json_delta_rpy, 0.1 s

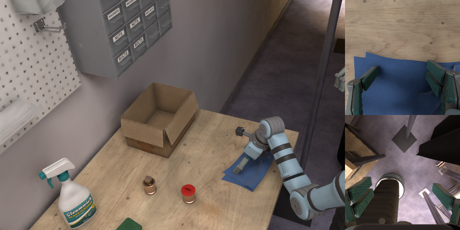R 552 -212 1054, 0 0 -100, 0 -100 0, 120. L 479 280 915, 35 21 -91, 61 -79 5, 100. Camera -279 694 1855, 75 -17 -64, -30 -95 -10

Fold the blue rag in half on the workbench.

{"left": {"position": {"x": -0.3, "y": -1.1, "z": 4.6}, "rotation": {"roll": -0.3, "pitch": 0.3, "yaw": -0.4}}}
